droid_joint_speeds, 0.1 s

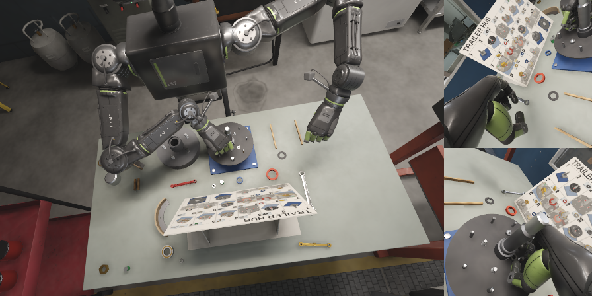R joints 61 13 -92 131 27 -89 74, 268 90 937, -3 6 -100, 77 64 2, 12, tips 17 28 106, 18 66 108, 7 43 74, -10 41 66, -21 40 59. L joints 54 111 -68 122 118 -42 -41, 318 403 1014, 1 1 -100, -76 65 0, 8, tips 18 -30 106, 18 -63 108, 7 -43 74, -10 -40 66, -22 -39 60. Torso joints 473. Base. Camera 646 126 1761, -41 -5 -91, 13 98 -11

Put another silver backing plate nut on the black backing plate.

[-0.02, -0.02, -0.09, -0.01, -0.11, -0.02, 0.11, 0.88, 0.000, 0.000, 0.000, 0.000, 0.000, 0.000, 0.000, 0.000, 0.000, 0.000, 0.000, 0.000, 0.000, 0.000, 0.000, 0.00, 0.00, 0.02, 0.01, -0.01, -0.01, 0.02, 0.92, 0.000, 0.000, 0.000, 0.000, 0.000, 0.000, 0.000, 0.000, 0.000, 0.000, 0.000, 0.000, 0.000, 0.000, 0.000, -0.004, 0.000, 0.000, 0.00]
